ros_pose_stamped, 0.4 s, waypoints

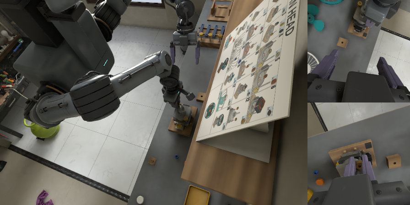R 409 32 106, 0 -1 -100, 10 100 -1, 18. L 414 191 218, 9 -50 -86, -98 -17 0, 94. Base. Camera 631 -364 907, -34 40 -85, 91 36 -20
right_pose: {position: {x: 0.4093, y: 0.0320, z: 0.1056}, orientation: {x: -0.048, y: -0.999, z: 0.003, w: 0.000}}
right_gripper: {position: 0.0177}
left_pose: {position: {x: 0.4137, y: 0.1908, z: 0.2181}, orientation: {x: 0.739, y: -0.621, z: 0.200, w: 0.167}}
left_gripper: {position: 0.0940}
base: {forward: 0.0000, left: 0.0000, turn_left: 0.000}

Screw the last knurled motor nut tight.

right_pose: {position: {x: 0.4143, y: 0.0399, z: 0.1058}, orientation: {x: -0.484, y: -0.875, z: -0.001, w: -0.001}}
right_gripper: {position: 0.0098}
left_pose: {position: {x: 0.4140, y: 0.1909, z: 0.2181}, orientation: {x: 0.739, y: -0.621, z: 0.200, w: 0.167}}
base: {forward: 0.0001, left: 0.0000, turn_left: 0.000}
